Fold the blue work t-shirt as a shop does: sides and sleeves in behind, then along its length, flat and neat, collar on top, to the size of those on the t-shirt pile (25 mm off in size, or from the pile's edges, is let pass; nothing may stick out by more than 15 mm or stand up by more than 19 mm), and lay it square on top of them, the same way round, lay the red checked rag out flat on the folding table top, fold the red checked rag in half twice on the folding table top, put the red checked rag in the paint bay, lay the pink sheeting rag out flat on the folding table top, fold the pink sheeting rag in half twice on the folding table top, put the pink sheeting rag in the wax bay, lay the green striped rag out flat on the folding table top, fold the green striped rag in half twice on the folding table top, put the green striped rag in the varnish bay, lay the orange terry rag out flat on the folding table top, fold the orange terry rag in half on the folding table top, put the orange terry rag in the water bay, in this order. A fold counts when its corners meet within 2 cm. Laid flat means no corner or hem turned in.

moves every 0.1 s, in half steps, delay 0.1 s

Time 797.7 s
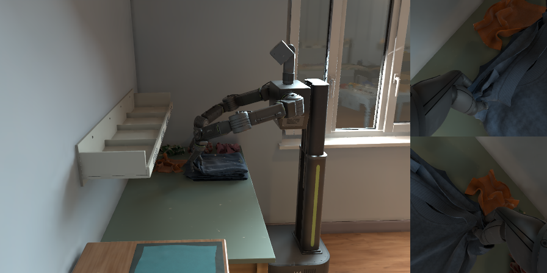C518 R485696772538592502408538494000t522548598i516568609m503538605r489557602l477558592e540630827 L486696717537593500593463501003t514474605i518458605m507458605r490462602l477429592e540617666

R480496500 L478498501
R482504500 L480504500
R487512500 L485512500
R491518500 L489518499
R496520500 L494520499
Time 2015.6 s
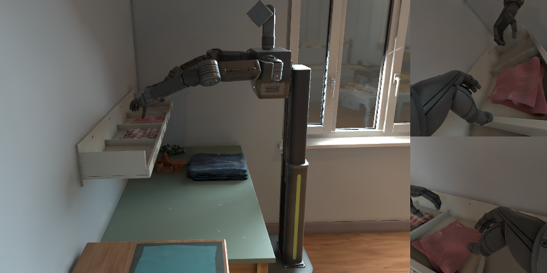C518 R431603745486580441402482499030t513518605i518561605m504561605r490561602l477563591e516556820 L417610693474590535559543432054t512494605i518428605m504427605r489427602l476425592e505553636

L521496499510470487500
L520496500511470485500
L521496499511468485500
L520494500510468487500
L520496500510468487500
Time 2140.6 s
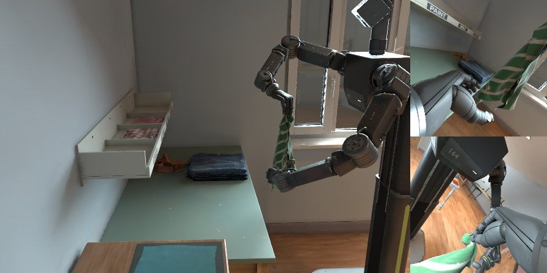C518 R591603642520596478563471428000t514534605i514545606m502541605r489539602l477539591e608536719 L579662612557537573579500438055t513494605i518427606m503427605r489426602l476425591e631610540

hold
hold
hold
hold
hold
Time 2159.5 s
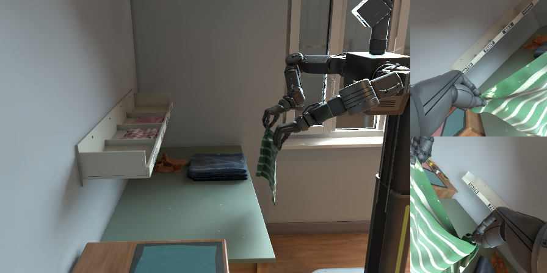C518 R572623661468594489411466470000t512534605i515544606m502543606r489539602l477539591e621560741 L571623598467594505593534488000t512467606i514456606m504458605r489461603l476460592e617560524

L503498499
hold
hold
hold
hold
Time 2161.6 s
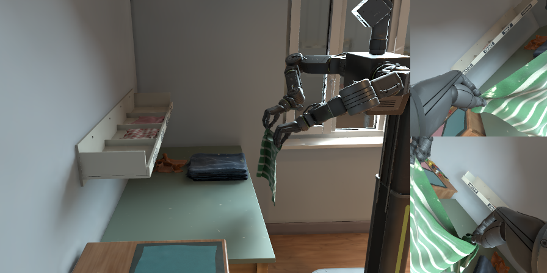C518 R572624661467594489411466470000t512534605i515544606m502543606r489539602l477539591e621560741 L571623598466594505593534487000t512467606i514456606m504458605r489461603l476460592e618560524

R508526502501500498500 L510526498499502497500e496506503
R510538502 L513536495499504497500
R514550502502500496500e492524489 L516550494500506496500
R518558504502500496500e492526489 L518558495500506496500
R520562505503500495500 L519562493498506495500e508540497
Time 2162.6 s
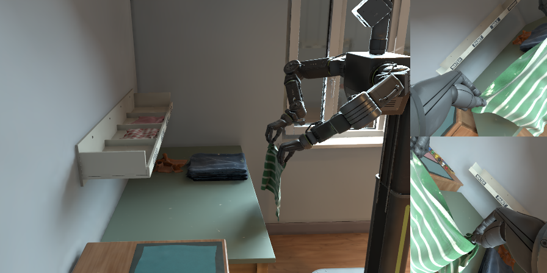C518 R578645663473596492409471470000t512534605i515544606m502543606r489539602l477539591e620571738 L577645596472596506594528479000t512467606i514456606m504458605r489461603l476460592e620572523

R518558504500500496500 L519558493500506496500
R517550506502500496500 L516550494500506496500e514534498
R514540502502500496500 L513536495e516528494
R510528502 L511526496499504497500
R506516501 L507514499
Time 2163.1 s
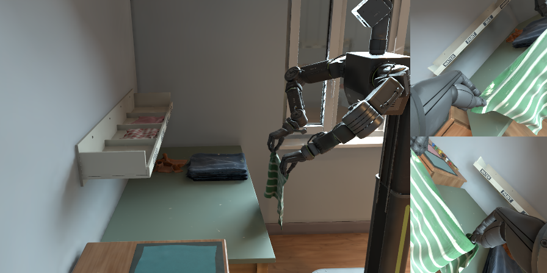C518 R581655663475597492408474470000t512534605i515544606m502543606r489539602l477539591e622578737 L580655595475597506593526475000t512467606i514456606m504458605r489461603l476460592e622578523

hold
hold
hold
hold
hold
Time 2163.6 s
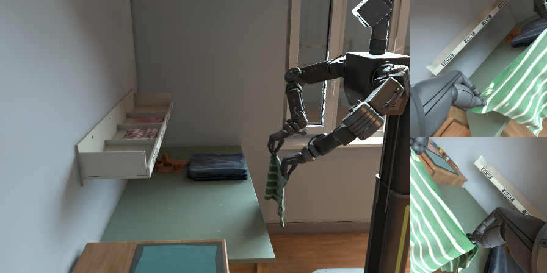C518 R581656663476597492408474470000t512534605i515544606m502543606r489539602l477539591e622579737 L580656595476597506593525475000t512467606i514456606m504458605r489461603l476460592e623579523

hold
hold
hold
hold
L502500496
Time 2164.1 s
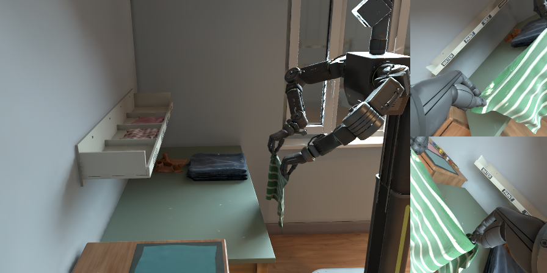C518 R581656663476597492408474470000t512534605i515544606m502543606r489539602l477539591e622579737 L580655595476597506593525475000t512467606i514456606m504458605r490461603l476460592e623579523

R503498504 L503498495
R502498505 L502498492
R504498506
R502498505 L503500495499500502500
R502498505 L503500495
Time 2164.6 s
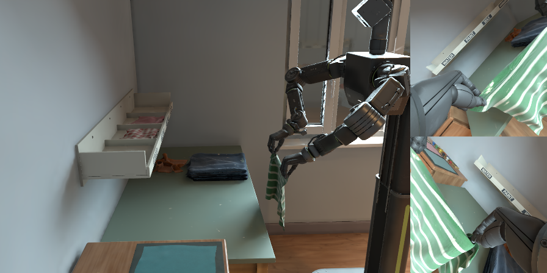C518 R581656664475597492408474470000t512534605i515544606m502543606r489539602l477539591e622578738 L580655594475597506593525475000t513466606i514456606m504458606r489461603l476460592e623578522

R502498505 L503500495
R504500506 L501500494
R504500506 L501500494500498500500
R503498499 L502498501500500500500
R501498498
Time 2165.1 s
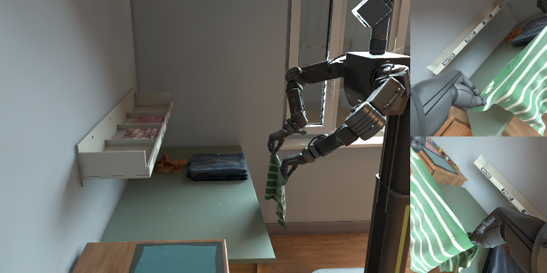C518 R581656665476597492408474470000t512534605i515544606m502543606r489539602l477539591e623578738 L580656593475597506593526475000t513466606i514456606m504458606r490461603l476460592e624578522

hold
L503500499
L503500499
hold
hold
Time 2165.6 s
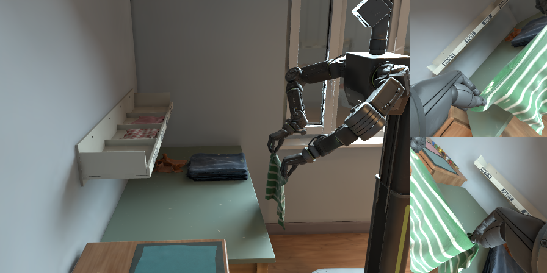C518 R581656665475597492408474470000t512534605i515544606m502543606r489539602l477539591e623578738 L580656594475597506593526475000t513466606i514456606m504458606r490461603l476460592e624579522

hold
hold
hold
hold
hold
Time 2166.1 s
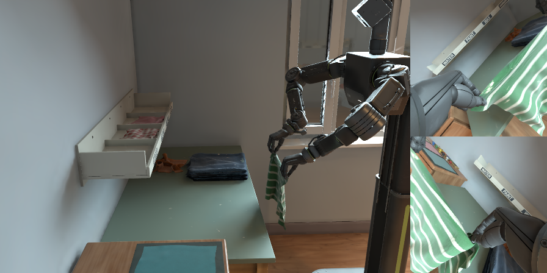C518 R581656665476597492408474470000t512534605i515544606m502543606r489539602l477539591e623578738 L580656594475597506593526475000t513466606i514456606m504458606r489461603l476460592e624579522

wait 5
R502504501 L503502499500498500500
R502514501e500514500 L503514499e499514502
R502530501e500530500 L502530501e499530502
R504546500e501546498 L500546500e499546502
R504556500e499554497 L500556500e499554502
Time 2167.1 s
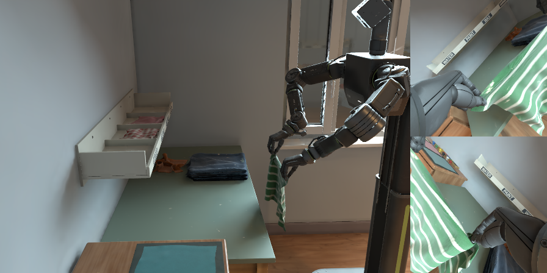C518 R581660665476597492408474470000t512534605i515544606m502543606r489539602l477539591e623582738 L580660594475597506594526475000t513466606i514456606m504458606r489461603l476460592e624583522

R502558501e499556497 L501558498e499556502
R502556501e498554499 L503554499e499554502
R502552501e500552500 L503550499e500552500
R502550501e500550500 L503548499e500550500
R502546501e500548500 L503548499e500550500
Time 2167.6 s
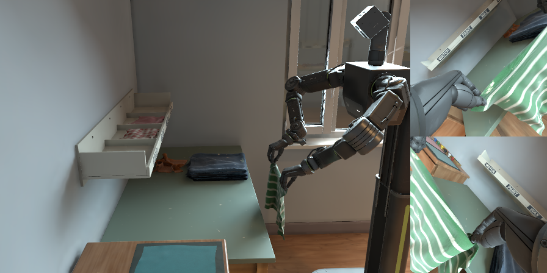C518 R581672665476597492408474470000t512534605i515544606m502543606r489539602l477539591e623594738 L580671594475597506594526475000t513466606i514456606m504458606r489461603l476460592e624594523

R502548501e500548500 L503548499e497550501
R502550501e500550500 L502550501e497552501
R502548501e500550500 L502548501e498550499
R502540501e499544502 L502540501e499546497
R502524501e498530504 L503524499e499530497
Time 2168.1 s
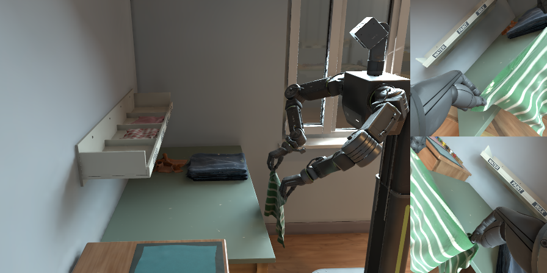C518 R581681665476597492408474470000t512534605i515544606m502543606r489539602l477539591e623604738 L580681594475597506593526475000t513466606i514456606m504458606r489461603l476460592e624604523

hold
hold
hold
hold
R503504499500504500500 L500504500
R503506499501508498500 L500508500
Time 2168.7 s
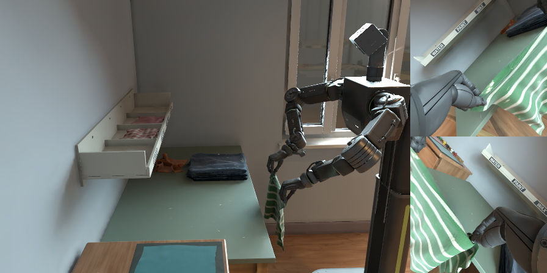C518 R581683665475597492408474470000t512534605i515544606m502543606r489539602l477539591e623606738 L580683594475597506593526475000t513466606i514456606m504458606r489461603l476460592e623606522

R501512498501514498500 L500514500499498497500
R498516499502520496500 L498518499
R496522498500526496500 L496522500498496495500
R494526499501532494500 L493524501498496495500
R492528498501534494500 L488528503498496495500
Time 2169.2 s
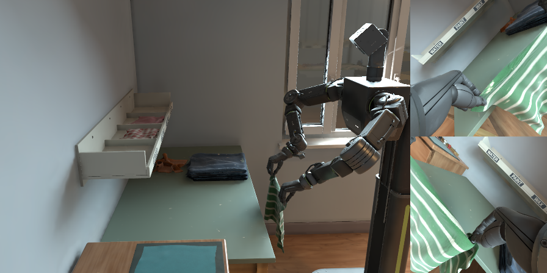C518 R580687664477597495405477482000t512534605i515544606m502543606r489539602l477539591e621610734 L579687594477597505594524477000t513466606i514456606m504458606r490461603l476460592e622608524

R488528497501536494500e478528461 L487528505499496493500
R484528497501536494500e477526459 L483528503499496493500
R482528496501536494500e478526457 L481526502499496493500
R479526497499536493500e482526458 L479526501499494493500
R479524497499536493500 L477526502499494493500
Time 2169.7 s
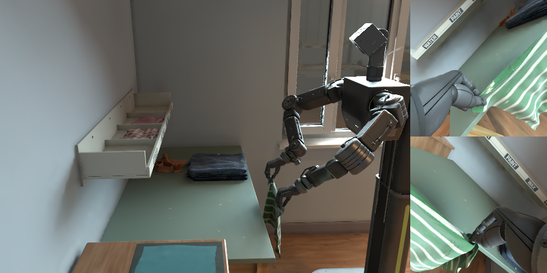C518 R577693664482598501402482506000t512534605i515544606m502543606r489539602l477539591e617616726 L576693594482598504596519479000t513466606i514456606m504458606r490461603l476460592e619610528

R477522498499536493500 L475524502499494493500
R474522499499536493500 L471522500497496492500
R470520499499536493500 L469518501497496492500
R467518500497536492500 L465516499497496492500e477496527
R461514499497534492500 L462514502499494493500e476496528
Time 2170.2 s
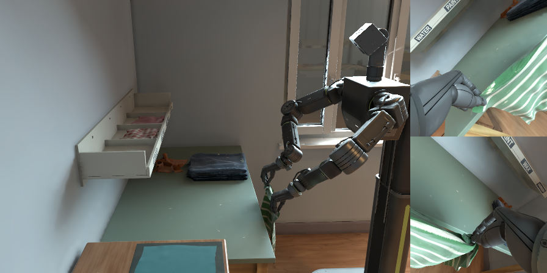C518 R572698664488599504406487532000t512534605i515544606m502543606r489539602l477539591e614621718 L570698594488599502598513483000t513466606i514456606m504458606r490461603l476460592e616611532

R455514501497534492500 L456514499499494493500e475494530
R453512500496532494500 L455514501500496491500
R452512500496530494500 L452512500498496490500
R452510500496528494500e483504457 L451510501499496493500
R451510501496526494500 L451508501499496493500
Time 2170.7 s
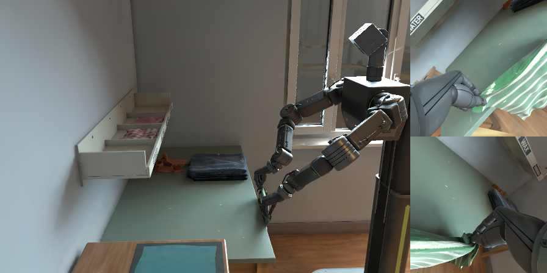C518 R562701664494600504415493553000t512534605i515544606m502543606r489539602l477539591e611623710 L561701594494600501599506486000t513466606i514456606m504458606r489461603l476460592e611610539

R452506500495524496500 L451506501499496493500
R452504500495522496500 L452506504499496493500
R455502501495520496500 L456504504498496495500
R462502502495518496500 L461502504
R471500502496514498500 L470500504499498497500
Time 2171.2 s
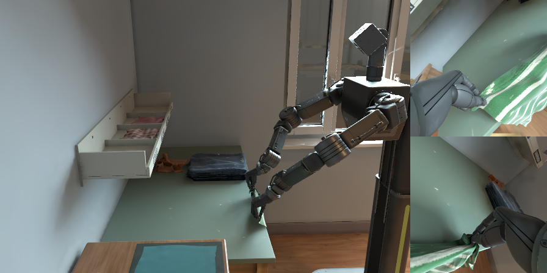C518 R551703663500600501426499567000t512534605i515544606m502543606r489539602l477539591e609624702 L550703595499600500599501489000t513466606i514456606m504458606r489461603l476460592e607610545

R479498501498510499500 L478498501
R488498501
hold
hold
hold
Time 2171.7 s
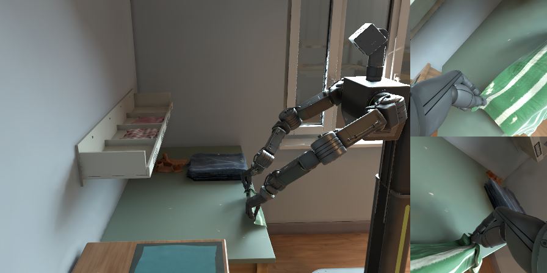C518 R548703663500600500429500571000t512534605i515544606m502543606r489539602l477539591e608624699 L547703595500600500599500489000t513466606i514456606m504458606r489461603l476460592e606609547

L502500501
hold
hold
hold
hold
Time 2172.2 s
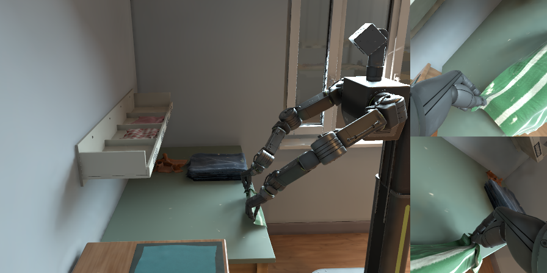C518 R548703663500600500429500571000t512534605i515544606m502543606r489539602l477539591e608624699 L547703595500600500599500489000t513466606i514456606m504458606r489461603l476460592e606610547

hold
hold
hold
hold
hold
